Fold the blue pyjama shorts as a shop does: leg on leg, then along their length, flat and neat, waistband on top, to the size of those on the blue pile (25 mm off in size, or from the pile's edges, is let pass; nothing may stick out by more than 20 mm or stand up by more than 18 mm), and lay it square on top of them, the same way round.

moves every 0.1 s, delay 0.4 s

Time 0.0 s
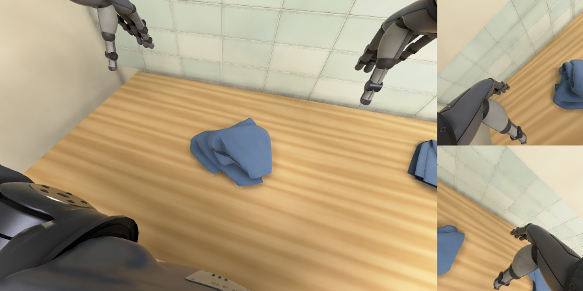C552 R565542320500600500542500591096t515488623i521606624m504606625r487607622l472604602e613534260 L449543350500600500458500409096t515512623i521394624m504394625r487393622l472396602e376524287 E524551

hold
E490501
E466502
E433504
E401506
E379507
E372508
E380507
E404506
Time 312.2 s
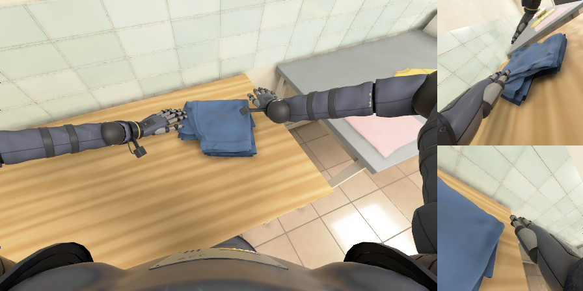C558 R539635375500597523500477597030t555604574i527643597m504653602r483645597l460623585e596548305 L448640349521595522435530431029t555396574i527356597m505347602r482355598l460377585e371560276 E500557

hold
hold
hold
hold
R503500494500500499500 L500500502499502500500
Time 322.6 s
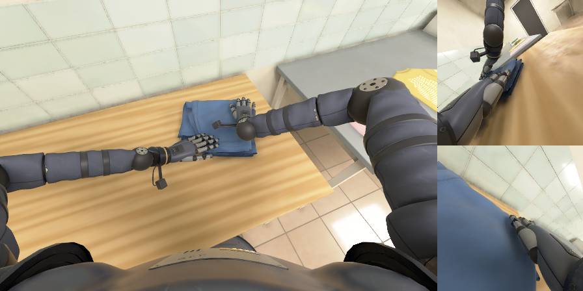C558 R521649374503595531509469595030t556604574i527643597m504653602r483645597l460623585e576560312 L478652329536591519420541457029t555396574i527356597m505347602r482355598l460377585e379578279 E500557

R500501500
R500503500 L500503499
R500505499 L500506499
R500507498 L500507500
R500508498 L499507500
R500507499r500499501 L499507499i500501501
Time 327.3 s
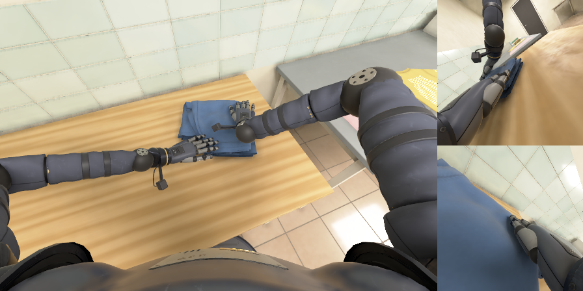C558 R520649373503595530509470595021t556603574i526635606m501644611r483644598l460623585e571556314 L478652329535592518419539456022t555396574i528365606m504353610r483361605l461378586e380579279 E500557

R514492499498499500500i499507493m504509492e519498494 L472498503i500492492m500495494
R516494497498499500500i500503496m503510491e523501492 L469499504m500496495
R518495497499498500500m502507493e523499491 L467499505501500500500
R518495498499498501500m501505495e524500490 L467499505i500499498
R518496498498499501500i500501499e523503489 L468499506500500499500
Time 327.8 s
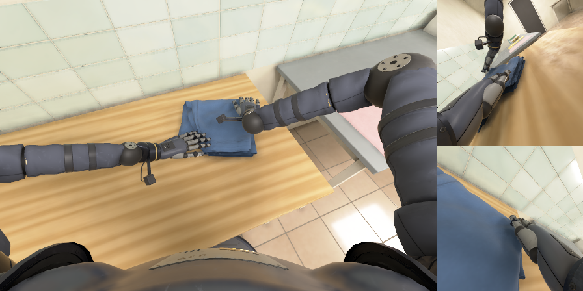C558 R524642372502597525507475597022t556604574i527640601m501642613r483642601l460623585e578549313 L470648329532593516418536455025t555396574i527362602m504351607r482355597l460377585e376569279 E500557

R517496497498499500500m500501499e522500489 L470500507
R517496496499498500500e520501489 L472502507500500499500
R517496495499498500500e522502487 L472505507501500499500
R518495495498498500500 L472506509501500499500
R518496495498498500500 L473509509
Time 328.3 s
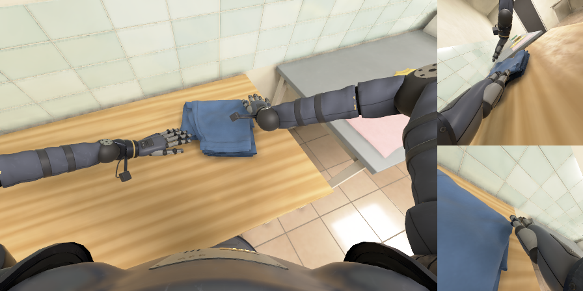C558 R534640370501598521504479598030t555604574i527643597m504654602r483642601l460623585e591551308 L450648333533593517419537456029t555396574i527357597m504347602r482355598l460377585e369569269 E500557

R516496494499498500500e518502487 L476511509500500499500
R514496494499498500500e520505485 L480514507
R513497495498499500500 L484517505501500499500
R510496496 L489519504
R506497497499500500500 L493518503
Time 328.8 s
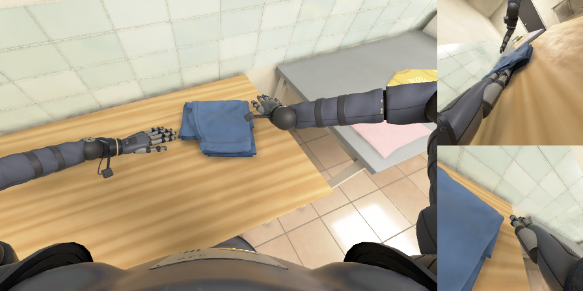C558 R543637368500598519500481598030t555604574i527644597m504653602r483642601l460623585e601549301 L436650337535592518419539456029t555396574i527357596m504347602r482355598l460377585e368570264 E500557

R503499498 L496514502
R502500499 L498508501
hold
hold
hold
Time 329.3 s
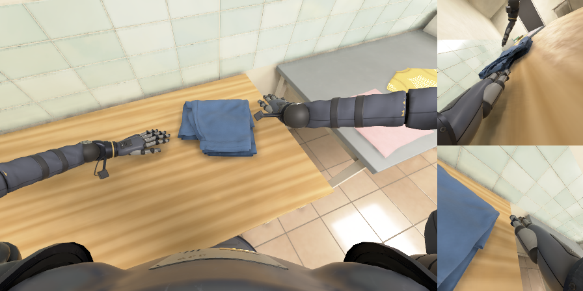C558 R549634365500599517499483599030t555604574i527644597m504653602r483642601l460623585e608548296 L428659340537591518420541457029t555396574i527357596m504347602r482355598l460377585e370575265 E500557

hold
R497500499 L501492501500498500500
R492500498501501500500 L503484503500497500500
R487501496503502500500 L505476505501496499500
R483502495504502500500 L507471507501495499500
R482502495504503500500 L509473509501494499500
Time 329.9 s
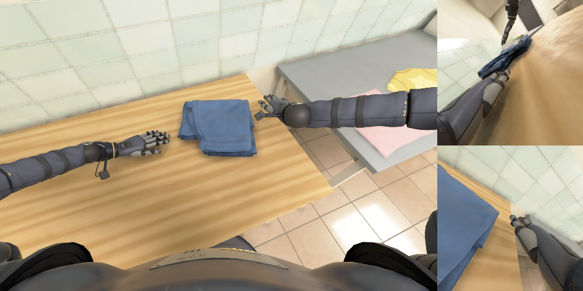C558 R549634365500599516499484599030t555604574i527644597m504653602r483642601l460623585e608548296 L428660340536591518420541456029t555396574i527357596m504347602r482355598l460377585e371576266 E500557

R483502495503503500500e489506508 L511479510501494499500
R483502496503502500500e483494513 L512486511501493499500
R483503496503501500500e474481519 L513492513501492499500
R483502497503501500500e471482519 L516495515500492500500
R483501497502502500500e476491514 L518496517500491501500
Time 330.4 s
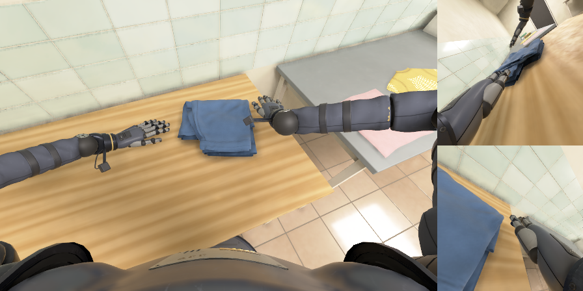C558 R541635363501598522503478597030t555604574i527644597m504653602r483642601l460623585e604552299 L432647344535591523425542449029t555396574i527357596m504347602r482355598l460377585e368570264 E500557

R484502497502502500500e479499511 L521497519500491501500
R484503497502501500500e482501509 L523497520500491501500
R484503497502501499500e482504508 L524497521500492500500
R484503497502501499500e483506507 L524498521499492500500
R484503497502501500500e485504506 L525499521499491501500
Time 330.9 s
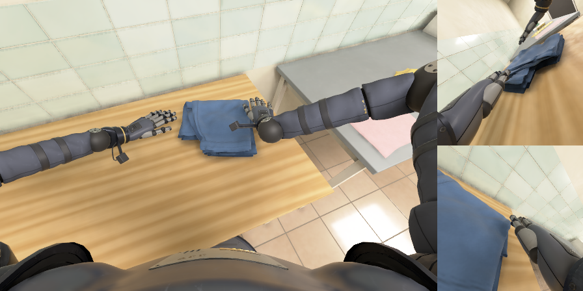C558 R532636361501596527506473596030t555604574i527644597m504653602r483642601l460623585e592547307 L440643352531591529434542438029t555396574i527357596m504347602r482355598l460377585e370570268 E500557

R485504497502501500500e483505506 L525498520500491501500
R486505497502501500500e484506505 L525499519500491501500
R486505496502501500500e482507505 L524500519500491501500
R486507497502501500500 L525503518500492500500
R488512497 L523509516500493500500e523512518
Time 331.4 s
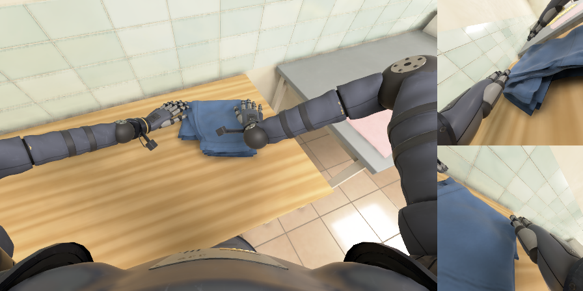C558 R523638360502595531508469595030t555604574i527644597m504653602r483642601l460623585e582549311 L454642364525591532445541427029t555396574i527357596m504347602r482355598l460377585e377571280 E500557

R491516498e484507503 L517514511501495500500
R496520499e480503504 L509518505501497501500
R498519499e482504503 L502519501500498500500
R499516499e487503502 L500516500500499500500
R500509500e492502501 L500509500
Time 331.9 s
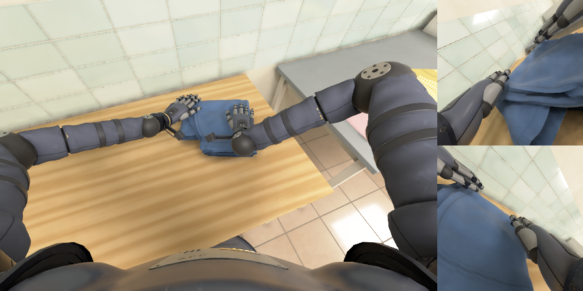C558 R515643358503594533509466594030t555604574i527644597m504653602r483642601l460623585e574553314 L467645374520592535456540420029t555396574i527357596m504347602r482355598l460377585e389575291 E500557

Re498501500
hold
Li499500501
L500501499
R500503499 L500503499i500501502
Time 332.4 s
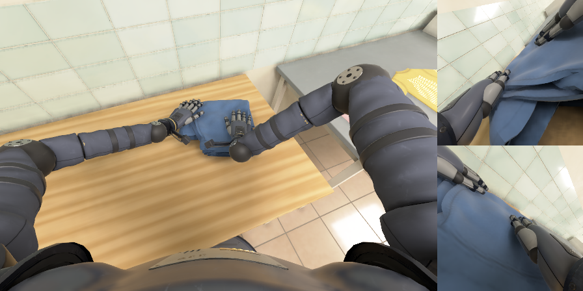C558 R515651358503594534509466594030t555604574i527644597m504653602r483642601l460623585e565555315 L468653375519592536458540419029t555396574i527356596m504347602r482355597l460377585e394582291 E500557

R500505499 L500506500
R500507499 L500508500
R500507499r499503496 L500508499
R500508498r499503496 L500509499i500503503m500501502
R500509498t500500501r499503495 L500510499m500502503
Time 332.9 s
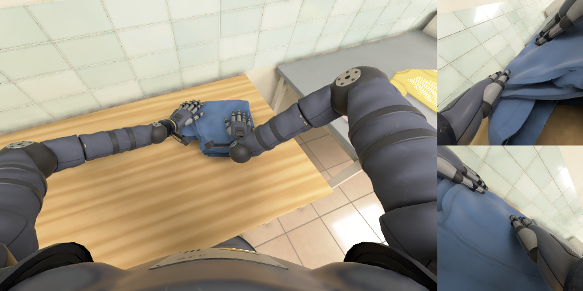C558 R515652358503594534509466594030t555604574i527644596m504653602r483643601l460623585e565556315 L468654375519591536458540419030t555396574i527355596m504346601r482355597l460377585e394583291 E500557

R500510499i500499501m500498502r499503495 L500511499t501500500i500504504m501503505r500501501
R501510498i500499502m500498503r499502496 L499512499i500504505
R501511498t500498503m500497504r499502495 L499512499t501501501m501505506r500502502
R501511498t501498503i500497503m500496505r499502495 L499513499t502501501i500505506m500506507r500503503
R501512498t501497504i500498502r499503494 L499514499t502502502i500506506m500507508
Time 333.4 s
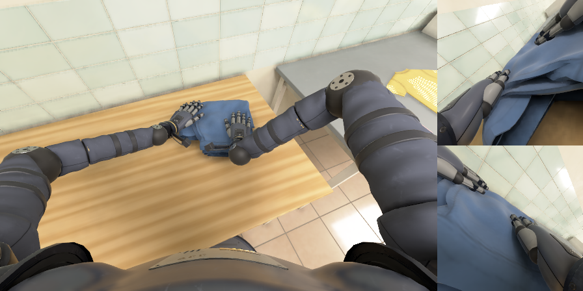C558 R514654358503593535510464593030t555605572i527645595m504655600r483645598l460623585e564558316 L468656375519591537458542419031t555396574i527355595m504344599r482354596l460377585e395587290 E500557

R501513498t502497505m500495506r498503493 L499515498t501502502i500506507
Ri499497504r498504492 L499516498t502502502i500506507m501507508r500503504
R500513498t503496506i499496504m499494507r499502495 L499516499t501502502i500507507m501506507
R500512499i499495506m499492509r501498503 L499517498i500507508m501506507
R500512498t503497504i499493507m499491510r502494509 Lt501502503i500507508m501506506r500504505
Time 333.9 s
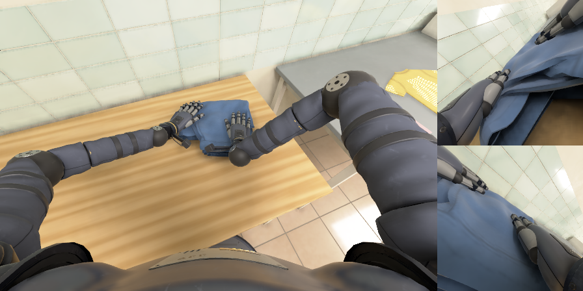C558 R514655359502593537510463592030t554606572i527645595m505656599r482647595l460623585e562559316 L468656376520590539459544420031t556395573i527355595m504345600r482354596l460377585e395589290 E500557

R501513498t502497504i499493508m499490511r501495508 L499517498i500507508
R500514498495499499500t503497504m499489511 L499518498i500508508r501505505
R500515497t500498504i498492509m499489512r501497504 Li500508508r501505505
Rt502497503m499488512r501497504 Li500508508
Ri499492509m499488513r501496505 L499519498t502503503
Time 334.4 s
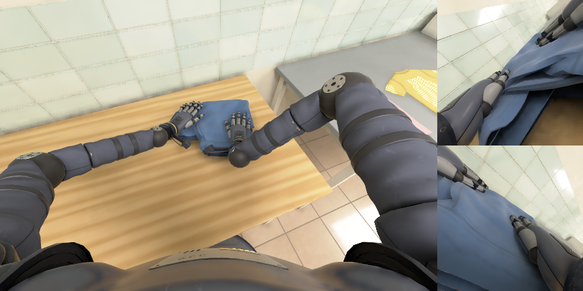C558 R514656359503593538510462592033t555604575i527646593m505657598r482647594l460624585e561559316 L468656376521590539459544420029t555396574i527355595m504347602r482354596l460377585e396590289 E500557

R500515497t501498503i499491510m499487513 Lr501505505
Rt500498503i498491510m499487514r501496505 Lt502503503i500508509
R500516497t502497502i498490511r501496505 L499519498m501504504
Rt503497502m498486514 Lr501505506
Rm498485515r501495505 L499520498m500503504
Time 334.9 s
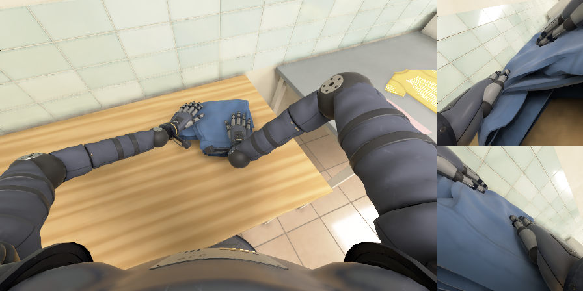C558 R515656359503592539510461592032t555604575i527645594m505656599r482646596l460624585e560559317 L468657376521589540460545420029t555396574i527356596m504348603r482355596l460377585e396590289 E500557

Ri498489511r501495505 Lt502503504i500509509
Ri497489511m498485515r501495505 Lm500503504
Rm497484515 L499519498
R499515496i497489512m497484515r501495506
Rt503498502 Lm500503503
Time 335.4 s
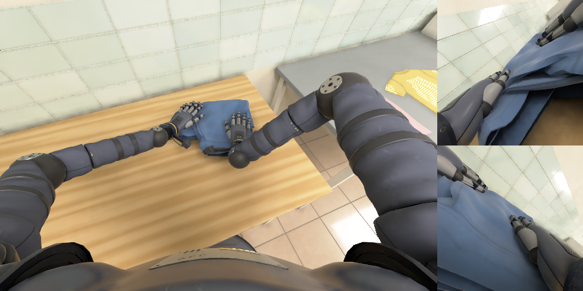C558 R515656359504592540510460591032t555603575i528645595m505655600r482646596l460624585e560560317 L468657377521589540460545420029t555396574i527356596m505347602r482355597l460377585e396590289 E500557

Ri497488512m497484515 Li499509509
Lr502505506
Rt502499501m497484515
R499515497m497483516e496498501 L499518498m500503502
R500509496i497488511e501495501 L498513498r501506506
R500501496490500500500e516496499 L498505498494501504500m500502502
R501492496489500500500t501499500e525493498 L499494499494501504500t502502502
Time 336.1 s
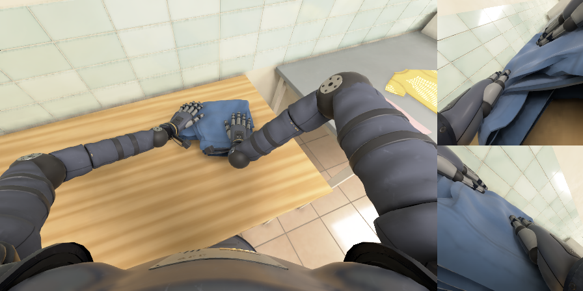C558 R515656359504592540510460591031t556603575i527644596m505654601r482645597l460624585e560559317 L468656377521589540460545420029t556396575i527356597m504347603r482355597l460377585e396590289 E500557

R501484496490499501500r501498501e528492497 L499486498494501504500t501501501
R502482498492499501500t499501499i500495504m500490509r500501498e525490497 L499486497495502503500i500505505m500499500
R504483500493499501500m500495504r499504496e520489497 L499490495497502502500t499498498i500502502m500498498r499498498
R509485502494499501500i501505495m501500499r499504496e518484497 L501495489499503501500i501499499m500498498r499496496
R516487505496499501500t499501499i502508493m501506495e519483496 L502497484500504500500t499498498i501498498m500499498r499495495
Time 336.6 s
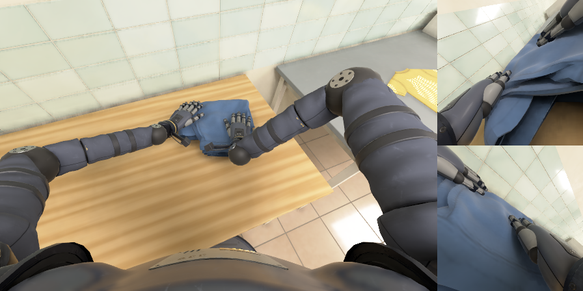C558 R515652357504594535509465593026t557602576i525638602m503649607r483641602l460624585e565556315 L468653375519591537458541419029t556398577i527359600m504349604r483358600l460377585e394585290 E500557

R524491507496498500500m502511490e525489493 L503498478500504500500t501500499i501495495
R529493508496498500500i501505496e535498488 L505498475500504500500i500495495
R532493509497498501500i500503497m501507492e540503484 L506498475500504500500i500496495
R533494509497498501500i500502498e540507481 L506499476500504500500t499499500
R532494509497498500500e535505481 L503501481500503500500
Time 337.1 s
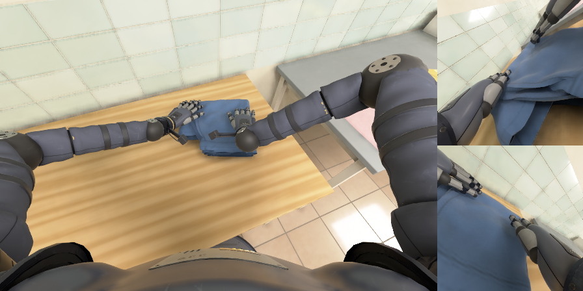C558 R518643357502597526507474596020t556603575i525636604m503641614r482644598l460624585e576549313 L468648371518593532454537419027t556397575i526363603m504347603r483357600l460377585e390576292 E500557

R530494508497498500500m500501499e528502483 L502503487500503499500
R527495507497498500500e527501482 L501510491t500500499
R525496506498497501500e523503483 L501517493t499500500
R521497504499497501500e519502485 L501516496
R516498502499498500500e512502490 L500514497
